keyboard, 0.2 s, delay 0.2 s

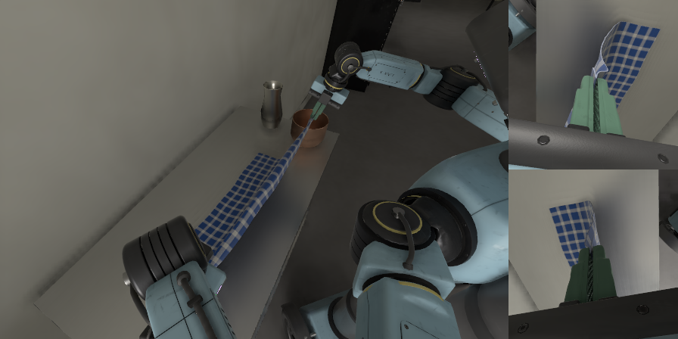R 210 456 687, -25 96 13, 85 28 -44, 3. L -109 454 141, -5 98 18, -88 -13 46, 3. Camera 743, -1 73 68, 100 1 0

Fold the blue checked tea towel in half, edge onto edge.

R> d6 r21 s3 x2 L> d5 r21 s2 i2 j1
